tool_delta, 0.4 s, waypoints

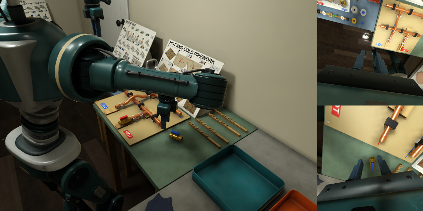R 33 603 725, 0 100 0, 31 0 95, 43. L -296 320 1059, 0 100 0, 57 0 -82, 30. Base. Camera 683, 0 58 82, 100 -1 0

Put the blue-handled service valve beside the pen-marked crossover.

R449497525501499520504 L500500500500500500500 B500500500
